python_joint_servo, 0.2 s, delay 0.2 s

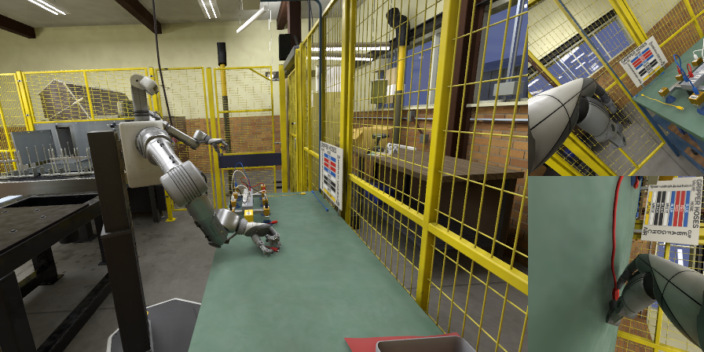R joints 8 81 -71 117 -37 -68 66, 438 -516 856, 33 -76 -56, 93 37 3, 13, tips 16 30 121, 18 71 123, 7 47 80, -11 44 72. L joints 52 105 -84 105 22 29 61, 576 473 1115, 37 -31 -88, -67 57 -48, 12, tips 16 -31 122, 18 -71 123, 7 -47 80, -11 -44 71. Torso joints 790. Base. Camera -4 -1354 1369, 42 88 -22, 90 -44 -4
right.servo_j([0.133, 1.415, -1.241, 2.040, -0.644, -1.178, 1.154])
right.gripper.move(0.013)
right.move_thumb(0.016, 0.030, 0.121)
right.move_index(0.018, 0.071, 0.123)
right.move_middle(0.007, 0.047, 0.080)
right.move_ring(-0.011, 0.044, 0.072)
left.servo_j([0.902, 1.837, -1.462, 1.827, 0.383, 0.509, 1.073])
left.gripper.move(0.012)
left.move_thumb(0.016, -0.031, 0.122)
left.move_index(0.018, -0.071, 0.123)
left.move_middle(0.007, -0.047, 0.080)
left.move_ring(-0.011, -0.044, 0.071)
torso.move(0.790)
base.move(0.000, 0.000, 0.000)

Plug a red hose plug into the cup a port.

right.servo_j([0.131, 1.407, -1.243, 2.028, -0.646, -1.171, 1.163])
right.gripper.move(0.000)
right.move_thumb(0.017, 0.036, 0.122)
right.move_index(0.019, 0.063, 0.124)
right.move_ring(-0.011, 0.044, 0.071)
left.servo_j([0.906, 1.835, -1.462, 1.824, 0.376, 0.507, 1.082])
left.move_middle(0.007, -0.046, 0.080)
left.move_ring(-0.011, -0.044, 0.070)
torso.move(0.789)
